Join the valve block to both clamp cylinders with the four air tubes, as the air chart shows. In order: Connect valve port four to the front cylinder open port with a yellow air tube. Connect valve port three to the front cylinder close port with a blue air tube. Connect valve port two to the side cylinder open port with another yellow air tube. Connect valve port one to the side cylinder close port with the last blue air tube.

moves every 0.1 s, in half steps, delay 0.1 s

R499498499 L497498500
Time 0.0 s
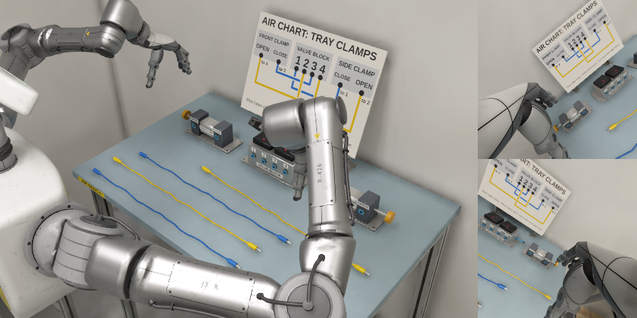C538 R534690471500600500575500567104t509490633i525612635m507613635r489613631e520672374 L447686582500600500425500434103t509510633i525388635m506387635r489387631e347665592

B497495503
B491484510
R497498494 B483470519
B478461525
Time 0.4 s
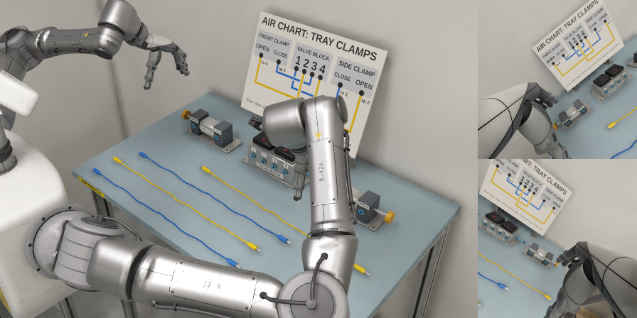C538 R534690470500600499573500569104t509490633i525612635m507613635r489613631e523672370 L444687578500600499427500431103t509510633i525388635m506387635r489387631e344665584

L502492484 B476458526
B479462523
B485474517
B494489508
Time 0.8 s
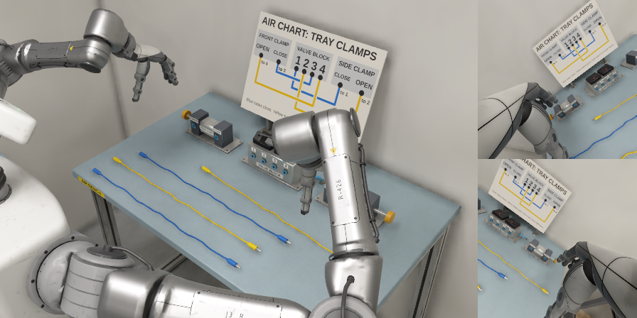C538 R537690460500600501568500573104t509490633i525612635m507613635r489613631e531672364 L439685562500600501432500427103t509510633i525388635m506387635r489387631e339665565

hold
hold
hold
hold
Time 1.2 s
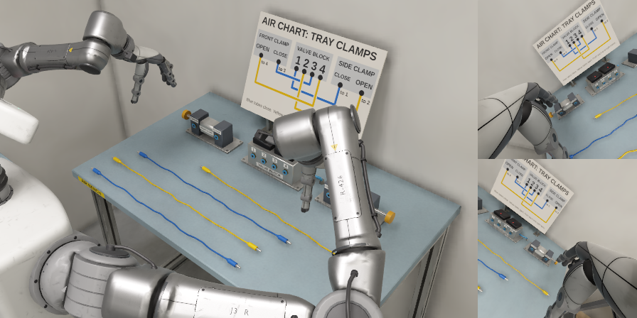C538 R536690463500600500568500574104t509490633i525612635m507613635r489613631e531672364 L438686565500600500432500426103t509510633i525388635m506387635r489387631e338665564

hold
hold
hold
hold
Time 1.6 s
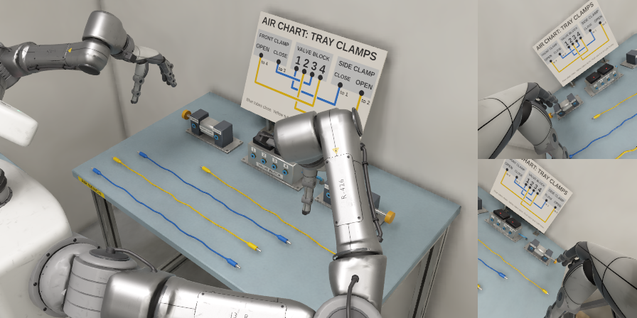C538 R536690462500600500568500574104t509490633i525612635m507613635r489613631e531672363 L439686563500600500432500427103t509510633i525388635m506387635r489387631e338665564

hold
hold
R497492497 L497492497
R499480498e501484504 L499480498e504484502
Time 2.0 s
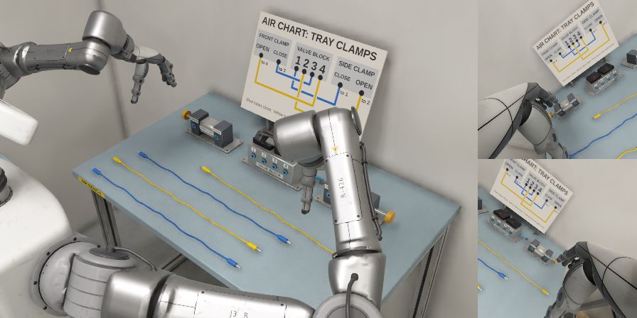C538 R536689462500600500568500574104t509490633i525612635m507613635r489613631e531672364 L439685563500600500432500427103t509510633i525388635m506387635r489387631e338665564

R499462498e501466504 L497462500e504466502
R497448500e501454504 L497448500e506454501
R496446498e502454509 L496446498e506454501
R497446500e502454509 L497446500e506454501
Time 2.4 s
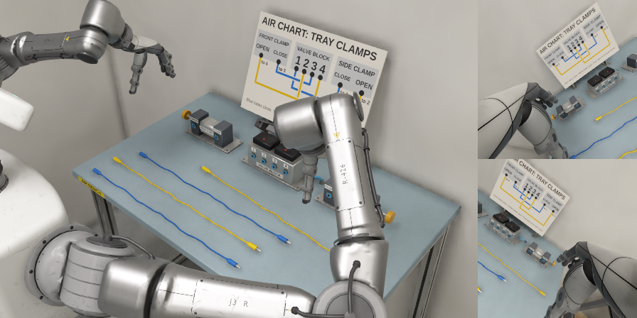C538 R536680462500600500568500574104t509490633i525612635m507613635r489613631e531663364 L439676564500600500432500427103t509510633i525388635m506387635r489387631e339656564

R499454498e501458504 L499454498e503456500
R499468498e501468502 L499468498e503466500
Re501484502 Le501484502
hold
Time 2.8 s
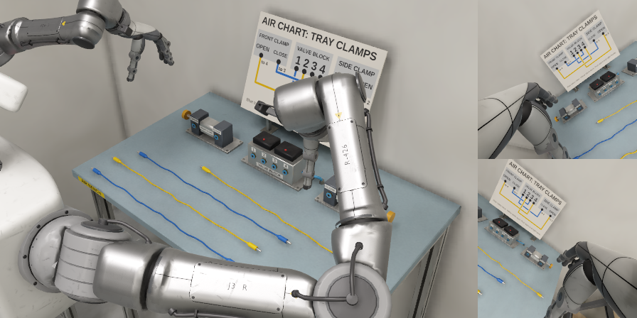C538 R536673462500600500568500574104t509490633i525612635m507613635r489613631e531656364 L439669564500600500432500427103t509510633i525388635m506387635r489387631e338648564

hold
hold
hold
hold
Li498500500m499509500r500503500
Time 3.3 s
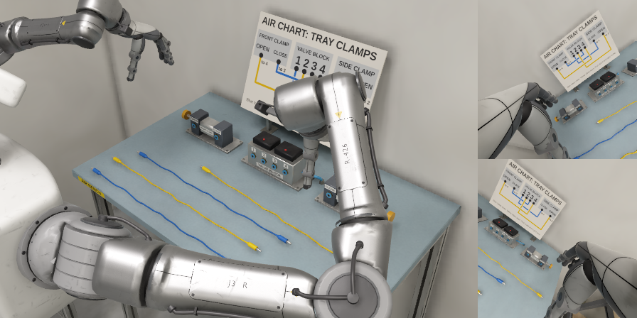C538 R536673462500600500568500574104t509490633i525612635m507613635r489613631e531656363 L439669564500600500432500427103t509510633i525388635m506387635r489387631e338648564

Li496500500m499532493r499526500
Li493500500m499556471r499558481
Li494500500m501550453r500562454
Lm503529456r501537447
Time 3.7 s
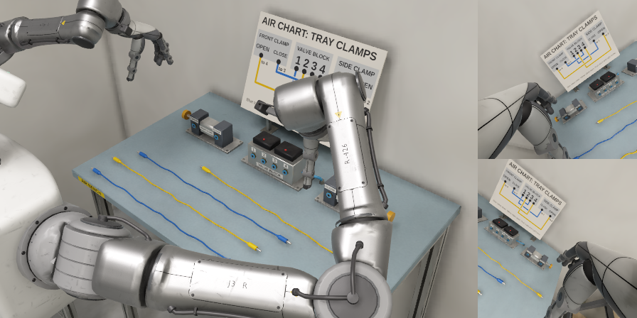C538 R536673462500600500568500574104t509490633i525612635m507613635r489613631e531656363 L439669564500600500432500427077t509510633i518388635m505444606r488446610e338648564

Lr501512465
Lm500502491r501502487
Li499500500r501500493
hold
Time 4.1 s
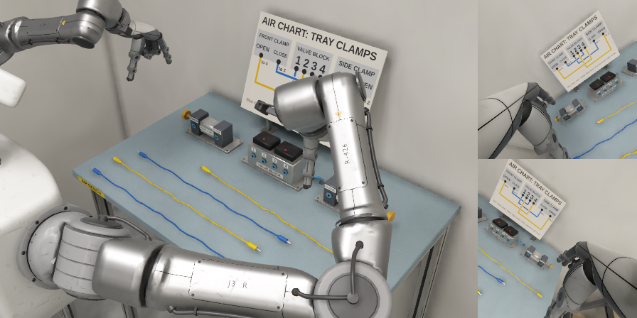C538 R536673462500600500568500574104t509490633i525612635m507613635r489613631e531656363 L439669564500600500432500427073t509510633i517388634m507453581r489458575e338648564

Lm500500499
hold
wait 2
Ri498500500m499490500r500496501
Ri495500500m498463491r499475498
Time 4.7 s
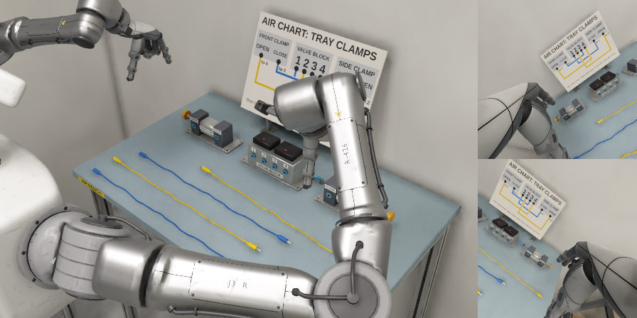C538 R536673462500600500568500574104t509490633i524612635m506610635r489612632e531656363 L439669564500600500432500427073t509510633i516388634m507453580r489457571e338648564

Ri493500500m499442467r499439478
Ri494500499m501451451r500438450
Rm501475461r502464446
Rm501494483r502491465
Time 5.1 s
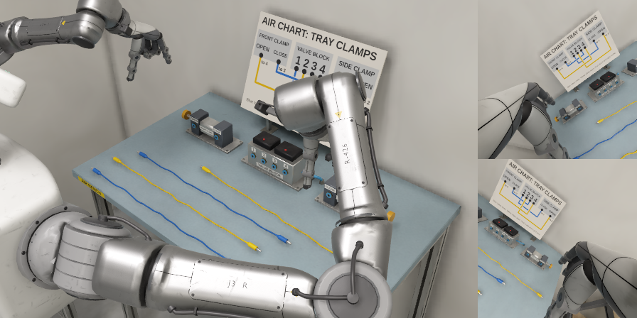C538 R536673462500600500568500574073t509490633i517608635m506549589r488543585e531656363 L439669564500600500432500427073t509510633i516388634m507453580r489457571e338648564

Rm501499496r501501489
Rm500499495r500500496
hold
R493502501501500502500
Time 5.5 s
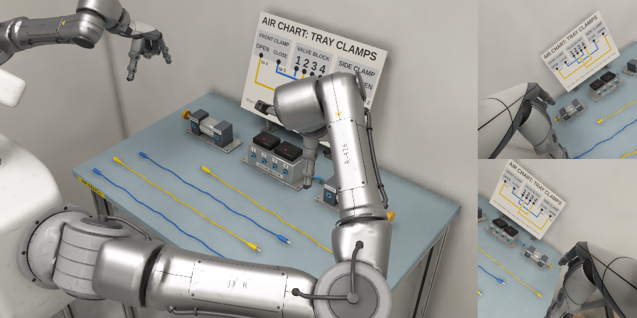C538 R536673462500600500568500574071t509490633i517608636m506547582r489544572e531656363 L439669564500600500432500427073t509510633i516388634m507453580r489457571e338648564

R485508507505500506500e503508500
R476514512510498515500e499508496
R464520516513498523500e498512494
R453524521518500532500e497516487
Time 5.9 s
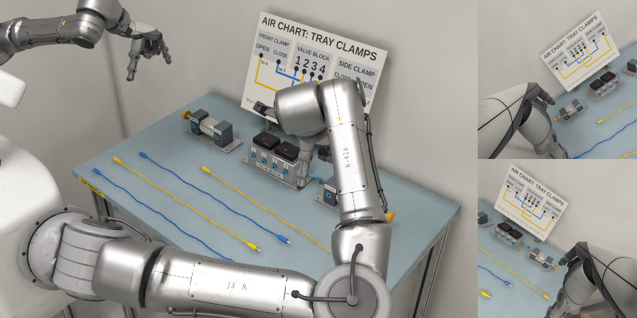C538 R531676465490599506567502574071t509490633i517608636m506547581r489543572e531657362 L439669564500600500432500427073t509510633i516388634m507453580r489457571e339648564

R441526526523502541500e495520491
R432522530526506551500e495524481
R426510536531512563500e493524482
R422490541534518573500e493522482
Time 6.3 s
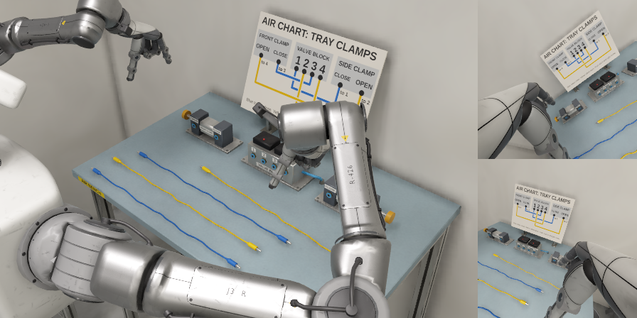C538 R516680472457587524568513572071t509490633i517608636m506547581r489543572e530661359 L439669564500600500432500427073t509510633i516388634m507453580r489457571e338648564

R425466547537526586500e494528487
R434438552539534600500e495528491
R455414553539540616500e495528494
R487396550535544627500e496530495
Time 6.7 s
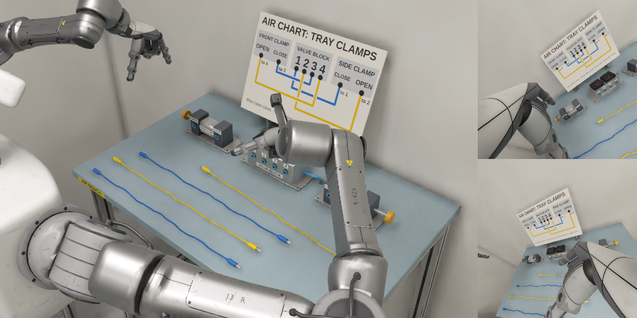C538 R502667484423532555564543564071t509490633i517608636m506547581r489543572e529665356 L439669564500600500432500427073t509510633i516388634m507453580r489457571e338648564

R524394545531548641500e497530500
R563406536527552649500e496532498
R604430526523554657500e496530498
R635464513522554661500
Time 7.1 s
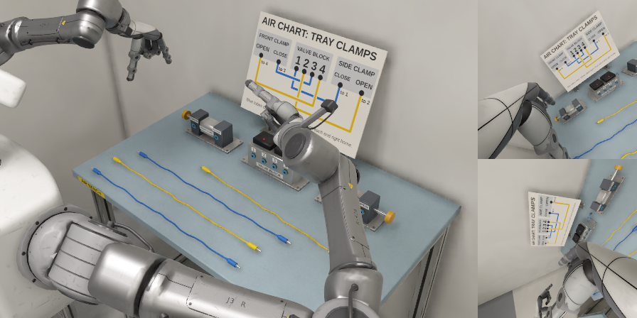C538 R515644494461450578517579559071t509490633i517608636m506547581r489543572e528669355 L439669564500600500432500427073t509510633i516388634m507453580r489457571e339648564

R661512497520558662500
R671560481520562662500
R666610462520566662500e493532498
R646650444521572654500e494526499
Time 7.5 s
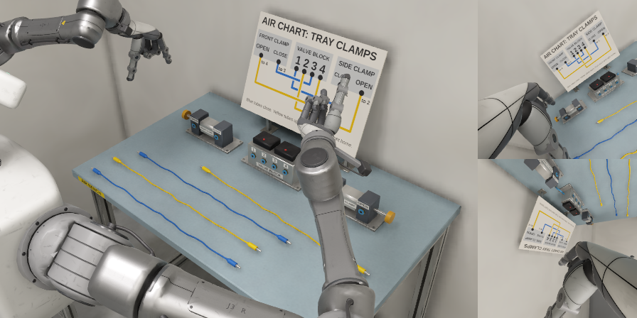C538 R555655490561454565461553575071t509490633i517608636m506547581r489543572e526676354 L439669564500600500432500427073t509510633i516388634m507453580r489457571e339648564

R616674430522576646500e496522501
R579678427521578636500e499520508
R543658433523578619500e504516520
R514628447523574603500e507512528
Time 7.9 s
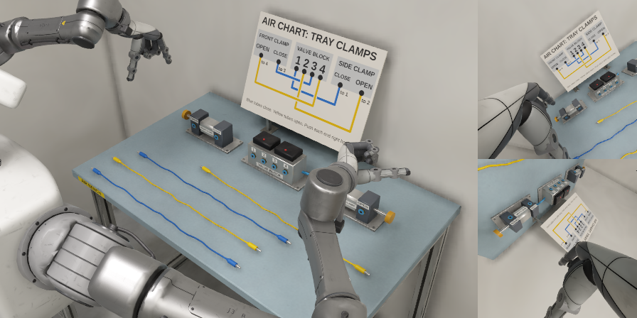C538 R575694474593531517480505598071t509490633i517607636m506547581r489543572e526680355 L439669564500600500432500427073t509510633i516388634m507453580r489457571e338648564

R494598461524570586500e510508534
R480576473524566573500e511506535
R473562480521562563500e511506538
R472548485516556554500e510504534
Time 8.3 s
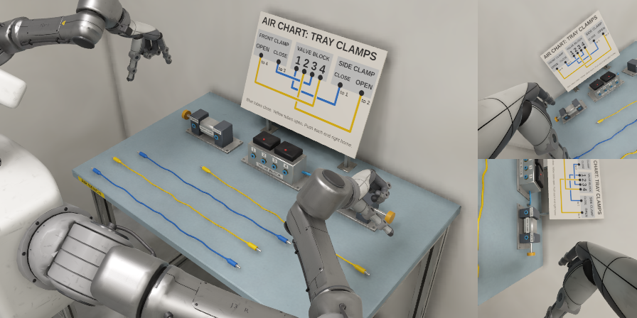C538 R571716466559580487535490593071t509490633i517607636m506547581r489543572e527681360 L439669564500600500432500427073t509510633i516388634m507453580r489457571e339648564

R470540486513552544500e510500534
R470532489509546536500e507506531
R474524490507538528500e506504526
R477518491505532522500e505502522
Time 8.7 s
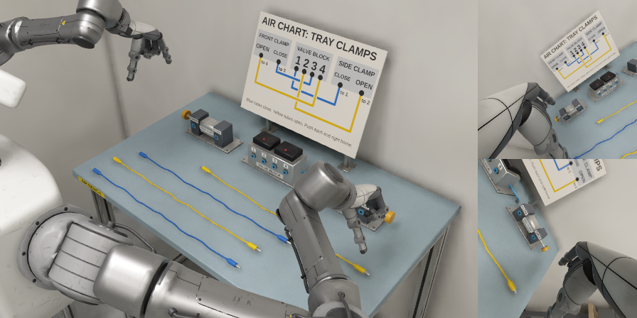C538 R565723464534592479562495578071t509490633i517607636m506547581r489543572e528682365 L439669564500600500432500427073t509510633i516388634m507453580r489457571e339648564

R481514492503524516500e504502517
R488506495500516510500e503502516
R493502498499508506500e502502512
hold
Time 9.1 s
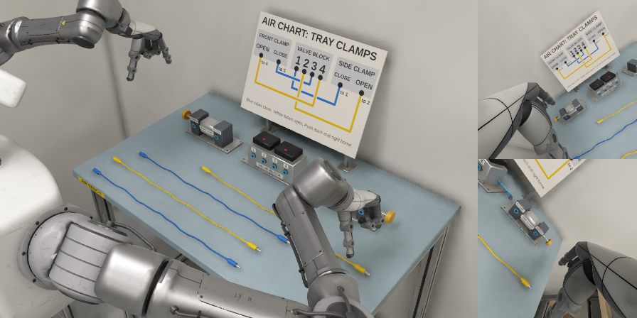C538 R562725463523595477572500570071t509490633i517607636m506547581r489543572e529682367 L439669564500600500432500427073t509510633i516388634m507453580r489457571e338648564

hold
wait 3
R497496497
hold
R497496497
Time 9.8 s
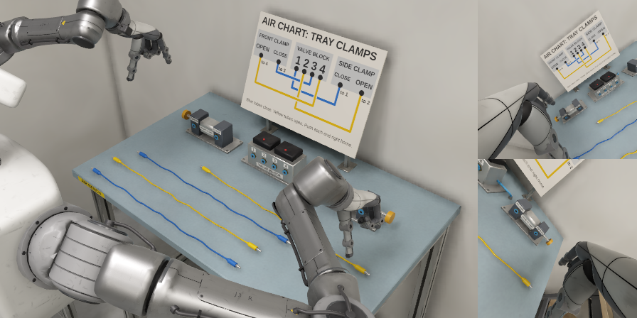C538 R562725462522595476572500570071t509490633i517607636m506547581r489543572e529681367 L439669564500600500432500427073t509510633i516388634m507453580r489457571e338648564

hold
hold
R499502498t501503501i500502500 L504514499501500502500t500497501i500504501
R500508500t501506501i500499500 L513534500503500503500t501494501i500507501
R500512503t502509501i500495500 L523558499505502506500t501491501i500510501
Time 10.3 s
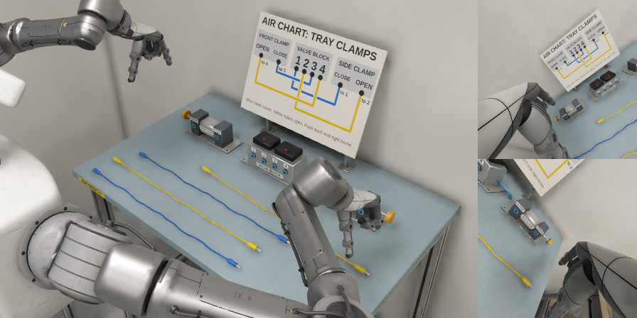C538 R562726462522595476572500570068t509493634i517608636m506547581r489543572e529682367 L440673564499600501432500427068t509507634i516392635m507453580r489457571e340650564

R500516503t502510500i500491500 L531576500508502506500t502490500i500510500
R501520502t502510500i500490500 L537588498509502508500t501491500i500510500
R501524502t502509498i500490497 L540592498509502508500t502491498i500510496
R503528503t502509495i500490494 L540596498509502508500t502491495i500510493
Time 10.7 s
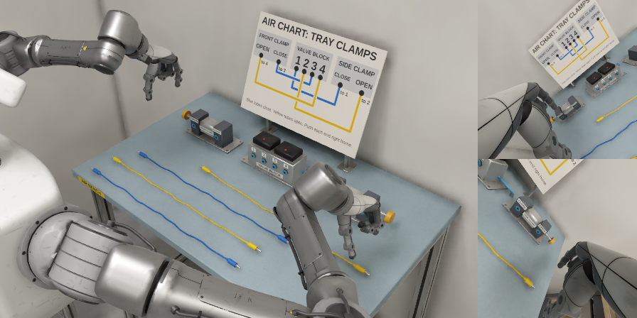C538 R562730463522595476572501570049t511506634i517595635m506547581r489543572e528684368 L448690564493599507431500428048t511495634i516407635m507453580r489457571e349660565

R501532504t502510492i499491491 L538596499510502510500t502490492i500510490
R503532503t503510490i500491491 L538596499512502508500t502491490i500509492e549550493
R503532503t502510493i500491494 L538596499511504507500t502491493i501509496e549546490
R501532504502500499500t502509496i501490497 L538596499509504508500t502490496i501509498
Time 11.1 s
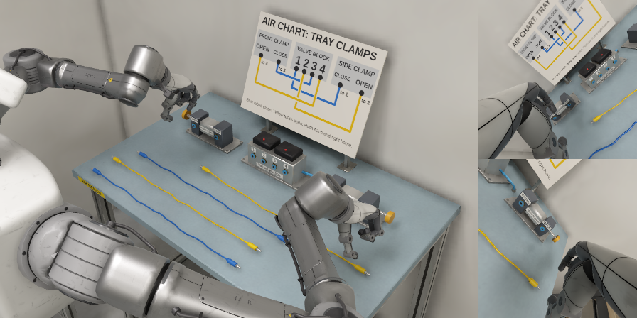C538 R563738464522595476572501570027t515521623i517580624m506547581r489543572e527688369 L458714565485598515429500429027t515480623i517421624m507453580r489457571e359671564

R503530503t501507499i501490499 L540594501509502508500i501510500
R501528504i501495500 L540596501511502507500t501495500i501506500
R501526504t501503500i501495500 L538596499511502507500t501496500i501505500
R500522503t500503500i500496500 L531592500508502506500t501496500e543548477
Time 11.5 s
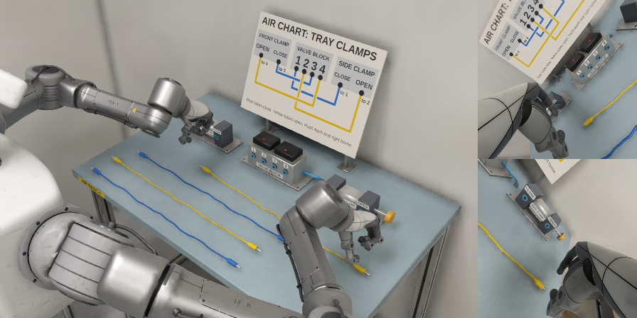C538 R564744465523595477572500570018t516526622i518573624m506547581r489543572e526692370 L465732565479596521429500430017t516474622i518429624m507453580r489457571e370682560

R500516500t500503500i500496500 L523584499505502503500t501496500e533538480
R498510501t501504500 L511568501t501495500
R498506501t500502499i500498499m500501500 L501546502502500499500t500497500i500504499
R498502501t500507498i501493497m500501498r500500498 L497524500502500499500t500499500i499500500
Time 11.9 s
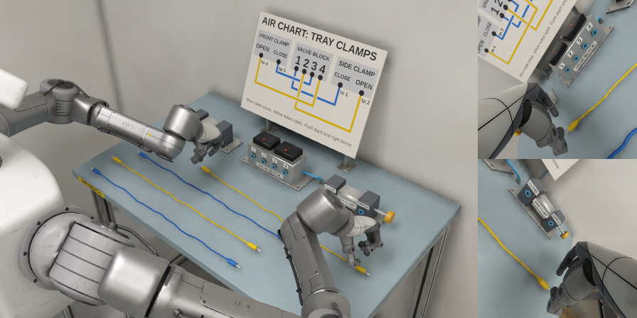C538 R565747466523595477572500570012t516530622i518570623m506547580r489543572e525694371 L469747565477595523428499431009t517468622i518432623m507453580r489457571e375689557

R497500500t500502500i500499500m500501500r501500500 Lt500499500i500499500
Rt500503500i500497500m501500500r500500499
Rt500499501i500503501m500500501r500500501
hold
Ri500502501
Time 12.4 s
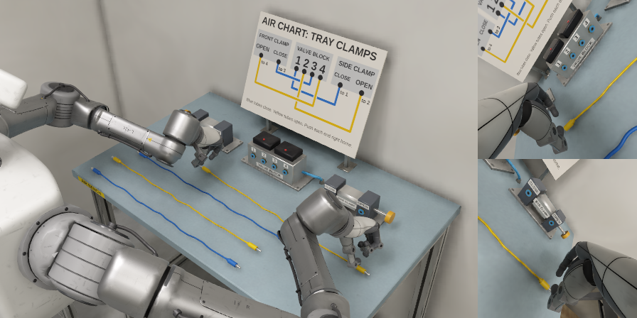C538 R565748466523595477572500570008t517533622i518568623m507547580r489543571e525694371 L469748565477595523428500431010t517468622i518430624m507453580r489457571e374690556

L496496501
hold
hold
hold
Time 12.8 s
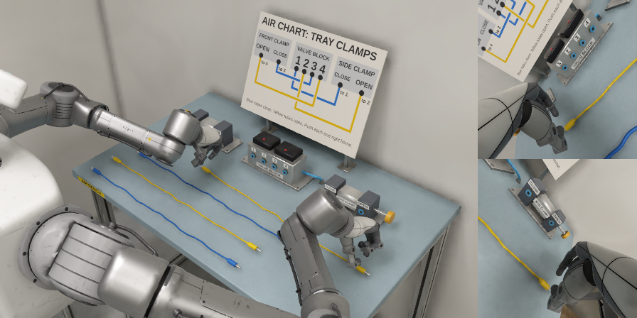C538 R565748466523595477572500570010t517533622i518570624m507547580r489543571e525694371 L468747566477595523428500431010t517468622i518430624m507453580r489457571e374689557

R497512500 L497512500
R494526499500502500500e496512508 L497528500
R494534499e495514509 L497534500
R496530501 L496532498
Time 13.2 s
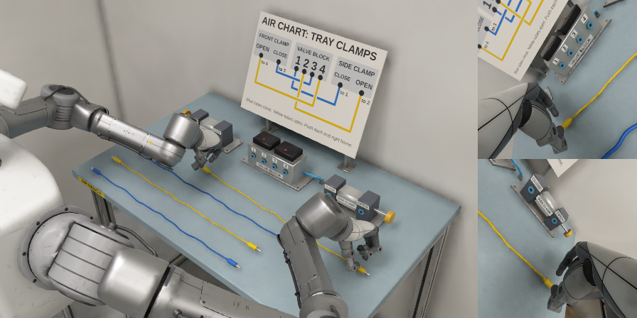C538 R564752466522595476573500569010t517533622i518570624m507547580r489543571e525696371 L468752566477595523428500431010t517468622i518430624m507453580r489457571e374692556

R496526501 L496530498
R496522498 L496524498
R497512500 L497510500
L497504500
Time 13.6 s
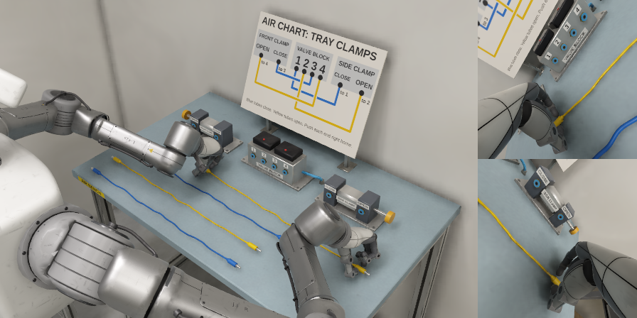C538 R564756466523595477573499569009t517533622i518569623m507547580r489543571e524698372 L468756566478595524428500431010t517468622i518430623m507453580r489457571e374694554

hold
hold
Rt500503500i500497500 Lt501497500i500502501
Rt501504500i500496500 Lt501495500i500504501
Rt500504500
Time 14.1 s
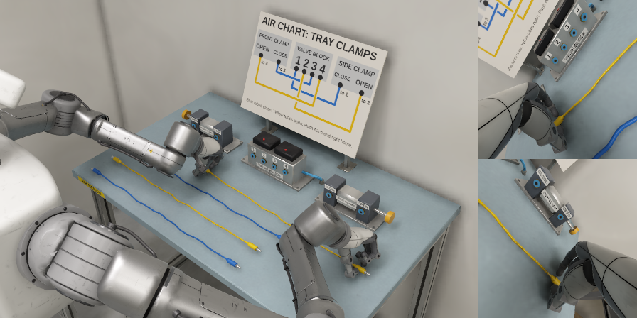C538 R564757466523595477573499569007t517535622i518568623m507547580r489543571e524699372 L468756566478595524428501431007t517465622i518431623m507453580r489457571e374695554

Rt501504501i501496501 Lt501495500i501504500
Rt500504501i500496501 Lt501495500i501505500
Rt501505500 Lt501495500
Rt501506500i500495500 Lt501495500i500504501
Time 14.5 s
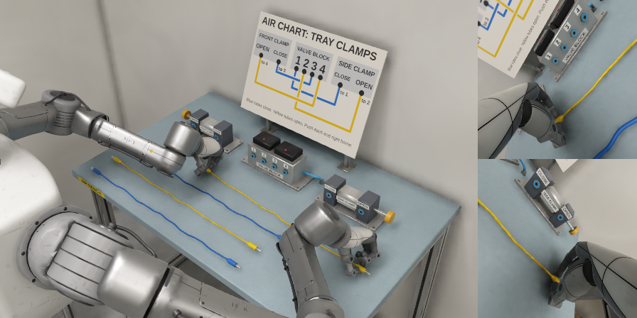C538 R564756466523595477572499569001t518539623i518565624m507547580r489543571e524698372 L468756566478595524428501431000t518460622i519435623m507453580r489457571e374695554

Rt500501500 Lt501492497i501507497m500500499r500500499
Rt501509496i502491496m500500499r500500499 Lt502483492i503516491m500500496r500500497
Rt502518491i504483490m500500497r500500497 Lt503476487i505523485r500500497
Rt503525487i505477485m500500496 Lt502476488i504522487m500500497r500500497
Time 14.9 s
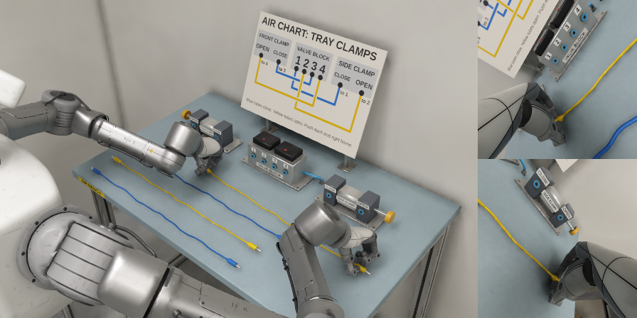C538 R564756466523595477573499569000t518541622i522563623m507547578r489544570e524699372 L468757566478595524428500431000t518458622i519437623m507453577r489457569e374695554

Rt503524488i502478487r500500497 Lt503476488i505523487m500500497r500500497
Rt503524489m500500497r500500497 Lt502476488m500500497r500500497
Rt503524488m500500497r500500497 Lt502476488m500500497r500500497
Rt503525488m500500497r500500497 Lt503476488m500500497r500499497
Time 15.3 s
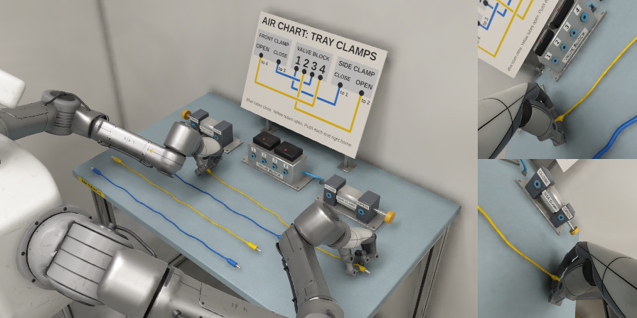C538 R564757466523595477572499569000t518541622i520562622m507547574r489544566e524699372 L468757566478595524428500431000t518458622i519437623m507453573r489457565e374695554

Rt503525488m500500497r500501497 Lt503476488m500500497r500499497
Rt503525488m500500497r500501497 Lt503476488m500500497r500499497
R497496497t503525488m500500497r500501497 L497496500t503476488m500499497r500499498
R499484498t503525488m500501497 L496486498t503476488
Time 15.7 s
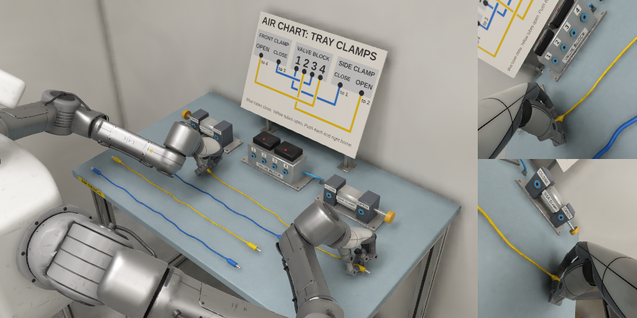C538 R564756466522595477572500569000t518542622i519563623m507547570r489545562e524698372 L468756566478595523428500431000t518458622i519437623m507452569r489455561e374694554

R500464500t503524488r500501498 L497468500t502477489i504520489m500499498r500499499
R497442500t502519490i503482490m500501498 L496450498t501483492i503515492r500499498
R486434509498494501500t502514494i502487494m500501498r500501498 L491442502498506501500t501488495i502510495m500499498e496462517
R473440527495480504500t502511496i501491496r500501499 L488444510497516505500t501489495i502509495m500500499r499499499
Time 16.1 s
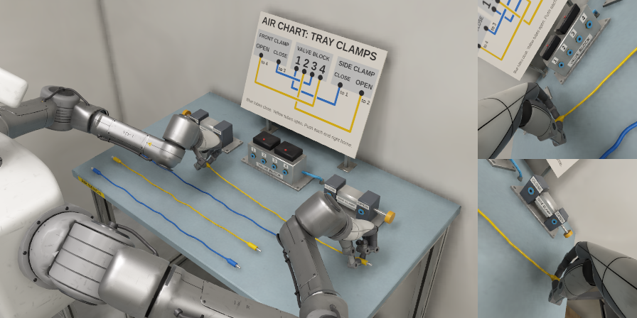C538 R563747467523595477571500570000t518542622i520563623m507548567r489546560e526694372 L468748565478595524427500432000t518458622i519437623m507451567r489454560e373690557

R463458543491470508500t502512495i501489495m500501500 L483456520494526508500t501488495i502511495
R458478553488466507500t502511495i502490495 L481474524490532510500t501489495i502510495m500500501
R455492555488464507500t502511495i501490495 L479486525490532510500t501487494i502512494r500500501
R455496553489464509500e511484548 L479490522490532510500t501484493i502515493
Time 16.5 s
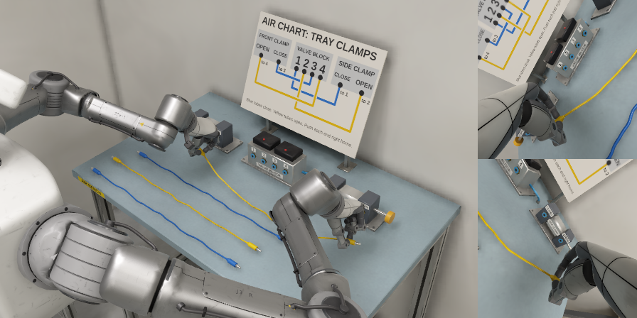C538 R555741477524594475552509585000t518542622i520563623m507549567r489546560e528690379 L464742570476594524414491449000t518458622i520437623m507451567r488453559e367681561

R455496550490464510500t502513494i501488494 L478494521490534510500t502482491i503517491
R455496550490464510500t503516492i503486492 L478496521492534509500t502479489i504519489
R457496551490464510500t503519491i504483491 L478496523492534509500t502477488i504521487
R455496553492462509500t503521489i504481489 L478496523491534508500t503476487i505522486
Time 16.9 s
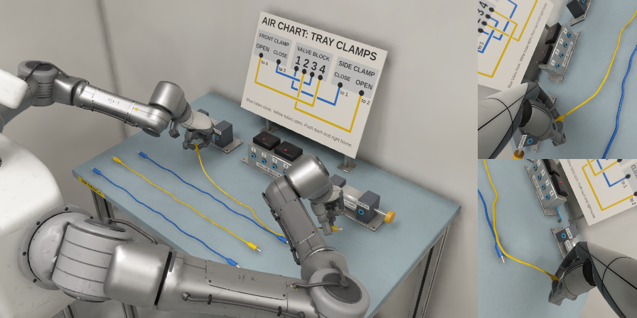C538 R546741488524593474527519594000t518541622i519563623m507549567r489546560e530687389 L460741575474593525406481473000t518458622i519437623m507451567r489453560e361675563

R455496553495462507500t503523488i504479488 L478498523491534505500t502476487e479472507
R454496551498462507500t504525487i505478487 L477498522493534504500t503476487e479470507
R455496550499462508500t504524487 L477496522493536501500t503476487
R455498550500462510500t503524487 L475496523492536499500t503476487
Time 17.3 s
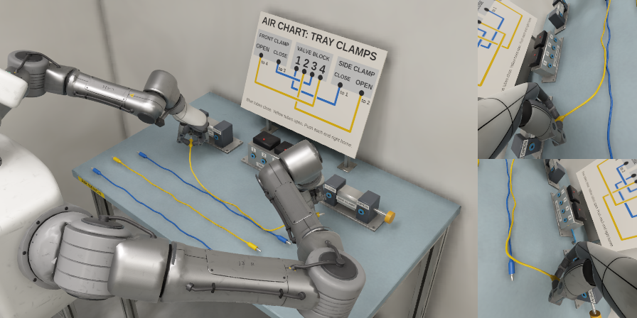C538 R537741499526594478498523597000t518542622i519562623m507549567r489546560e530686398 L456741580478594526403477499000t518458622i519437623m507451567r489453560e356669564

R457496551503464510500t504524487 L475496523490534498500t503476487
R455496550506464508500t504525487 L477496522492534496500t503476487
R457496548509464508500t504525487 L477496522492534494500t503476487
R457496546510464510500t504524487 L477496522492534491500t503476487
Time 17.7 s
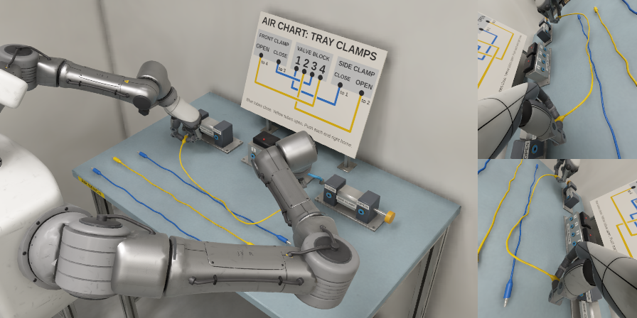C538 R528741511525596488471519594000t518542622i519563623m507549567r489546560e529686406 L451741585487596525405481525000t518458622i519437623m507451567r489453560e351665565

R457496546510464510500t504524487 L476496525491534489500t503476488
R460496546510464510500t504524487 L478498523491534489500t503476488
R459498547512464511500t504524487 L479498525491532489500t503476488
R461498547513464510500t504524487 L482500528491532489500t503476487
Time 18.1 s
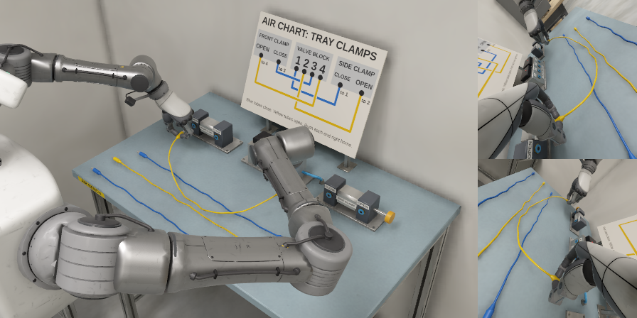C538 R519741522519598501446510583000t518542622i519563623m507549567r489546560e527686414 L447741591500598520413490549000t518458622i519437623m507451567r489453560e347666565

R470500551512466508500t504524487 L488502533492532491500t502476487
R482506554509470508500t504524487 L497508537492530491500t502476487
R498512551508478506500t504524487 L508510535494522492500t502476487
R514514545505488503500t504524487 L517514533497514497500t502476487e567520494
